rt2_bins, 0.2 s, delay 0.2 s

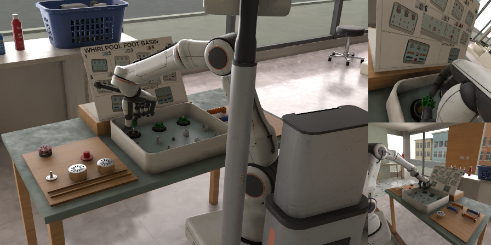R 650 216 57, 11 3 -99, 79 -61 7, 14, tips 25 41 155, 25 89 157, 9 64 89, -14 61 79, -31 60 72. Base. Camera -795 582 754, 84 -34 -42, -36 -93 2

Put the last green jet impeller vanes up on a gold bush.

0 128 128 126 128 128 128 255 128 128 128 128 128 128 128 128 128 128 128 128 128 128 128 128 128 128
